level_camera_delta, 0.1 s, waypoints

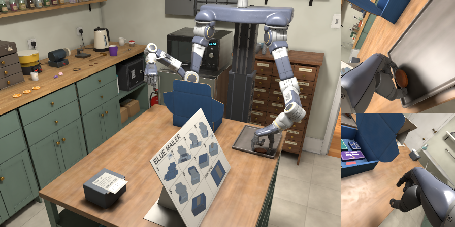R -105 636 1615, 1 99 -17, 6 -17 -98, 22, tips 15 21 125, 15 73 125, 6 43 74, -10 40 66, -21 39 60. L 413 784 1170, -12 97 -23, 89 0 -45, 34, tips 15 -14 124, 14 -82 126, 7 -44 74, -10 -40 66, -21 -39 60. Base. Camera 1685, -1 45 89, 100 2 0

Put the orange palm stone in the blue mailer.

R500500499t500500500i500500500m500500500r500500500l499500500 L500500500501500500483t501492500i501509500m500500499r500500499l500499499 B500501500
